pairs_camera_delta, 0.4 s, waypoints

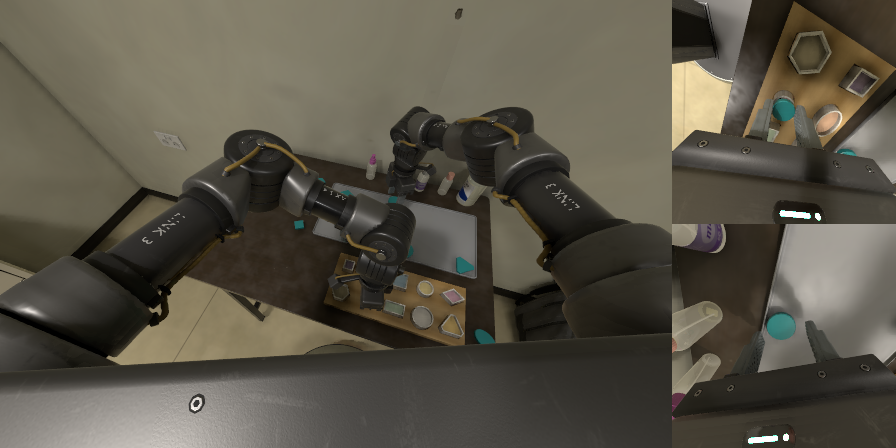R 206 -92 843, 0 56 83, 21 81 -54, 58. L 81 187 626, 0 56 83, 10 -82 56, 30. Base. Camera 687, 0 -56 -83

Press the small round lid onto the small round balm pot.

R: position x=+2 y=+0 z=+1 rotation rx=+0.2 ry=+0.1 rz=-0.1 | L: position x=+0 y=+0 z=+1 grip=-10 | base forward=+0 left=+0 turn_left=+0.0
